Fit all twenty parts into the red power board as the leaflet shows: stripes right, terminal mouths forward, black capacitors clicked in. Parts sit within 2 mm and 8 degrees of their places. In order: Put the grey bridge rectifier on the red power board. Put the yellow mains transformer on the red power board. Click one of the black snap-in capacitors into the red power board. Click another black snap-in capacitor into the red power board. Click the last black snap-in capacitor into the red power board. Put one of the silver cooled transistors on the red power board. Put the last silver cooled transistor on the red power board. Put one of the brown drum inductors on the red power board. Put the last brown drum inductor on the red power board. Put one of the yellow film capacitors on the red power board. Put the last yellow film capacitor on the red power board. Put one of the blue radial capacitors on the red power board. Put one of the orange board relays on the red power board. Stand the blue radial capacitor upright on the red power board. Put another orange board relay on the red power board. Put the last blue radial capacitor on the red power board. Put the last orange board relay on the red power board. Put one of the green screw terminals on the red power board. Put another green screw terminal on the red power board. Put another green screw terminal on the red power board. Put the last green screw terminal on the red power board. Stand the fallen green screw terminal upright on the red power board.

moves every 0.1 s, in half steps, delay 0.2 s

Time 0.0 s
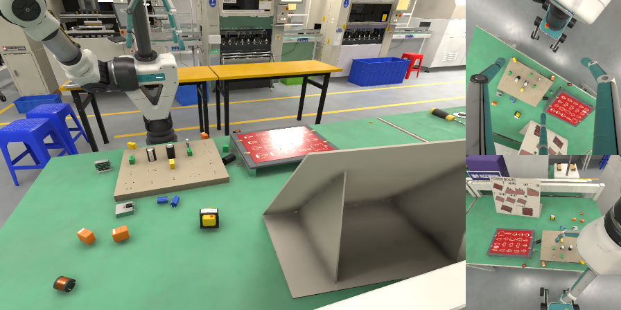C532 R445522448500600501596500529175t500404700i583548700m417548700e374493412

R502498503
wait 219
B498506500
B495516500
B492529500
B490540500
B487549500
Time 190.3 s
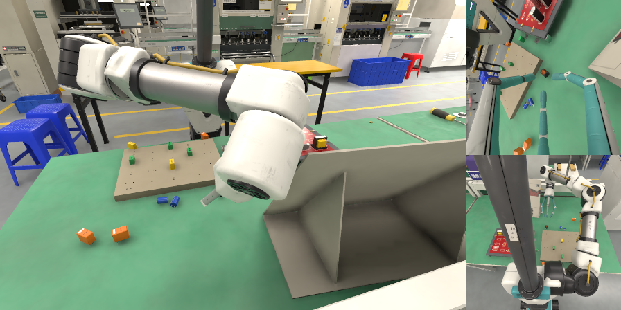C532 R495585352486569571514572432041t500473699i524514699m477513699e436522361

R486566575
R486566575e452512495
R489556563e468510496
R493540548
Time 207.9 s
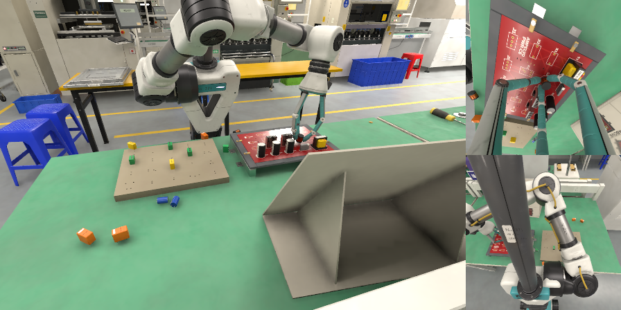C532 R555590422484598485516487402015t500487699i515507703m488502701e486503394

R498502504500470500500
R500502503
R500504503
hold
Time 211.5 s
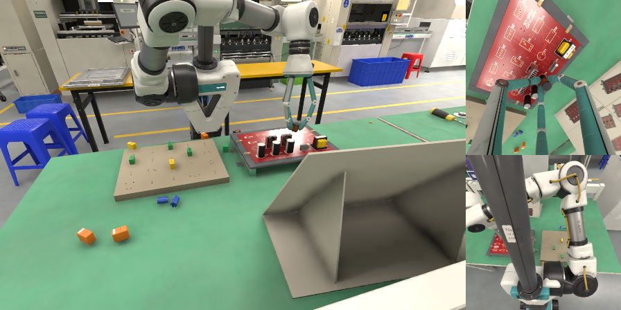C532 R545576412502598479533479408015t500487699i514508703m487501701e466496386

R394496389514500502500e360546434
R394500389514500502500e367548446
R397504390514502502500
R397508390514502502500
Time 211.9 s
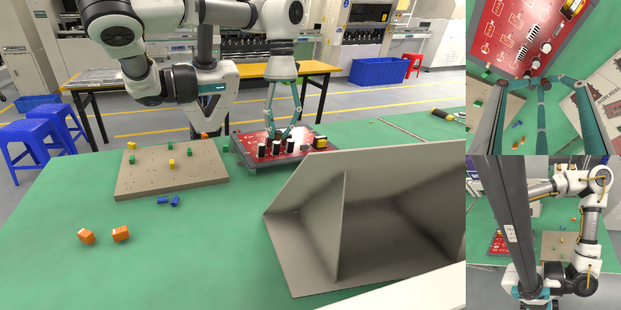C532 R528574394502599486533487407015t500487699i514508703m487501701e444500374

R397518390514500502500
R399530393511500502500
R409550406510500503500
R424570424508500501500
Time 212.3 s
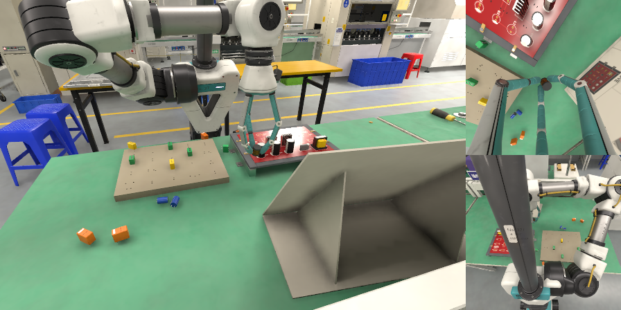C532 R511576376501600495533495406015t500487699i514508703m487501701e423509367

R449582448e443558487
R472584471504500502500e466548488
R490572490e485536489
R499556498e496534488
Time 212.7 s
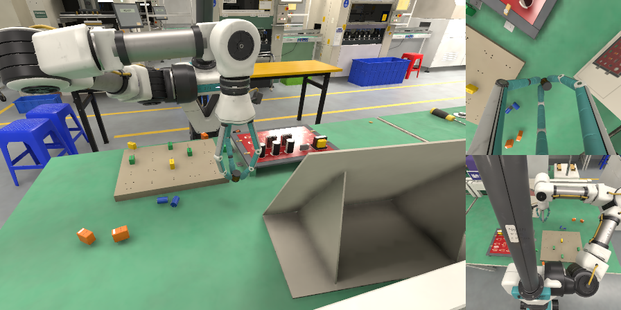C532 R500588364501600500533499406015t500487699i514508703m487501701e409520363

R501536502
hold
hold
hold
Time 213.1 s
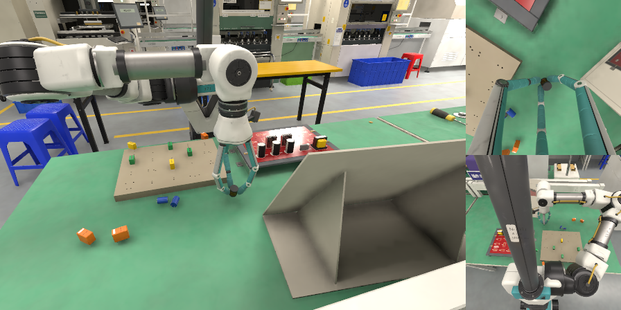C532 R499597363500600501533500406015t500487699i514508703m487501701e408525362

hold
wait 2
R501502502
R503506500499500498500
R503508500
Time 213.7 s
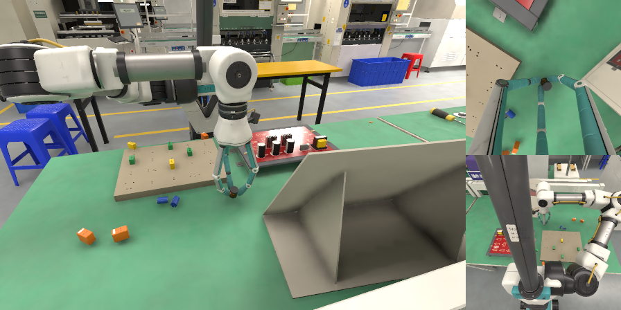C532 R499597363500600500533500406015t500487699i514508703m487501701e408525362

R503508500
R502508503
R502506503
R501506502
